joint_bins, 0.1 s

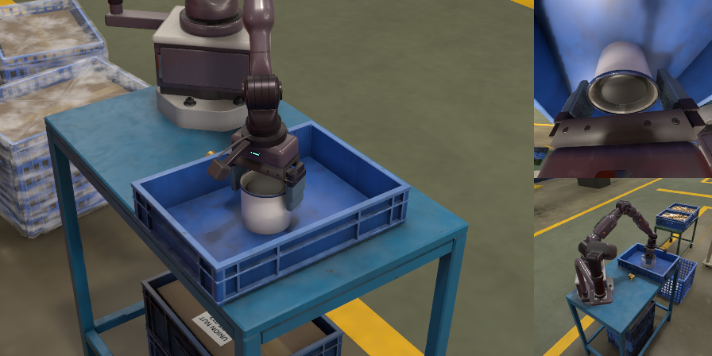R joints -30 52 -8 93 16 39 33, 397 183 70, -7 3 -100, -37 -93 0, 94. Camera 1451 374 791, -82 -15 -55, -18 98 0

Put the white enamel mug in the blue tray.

128 125 127 129 128 130 128 255
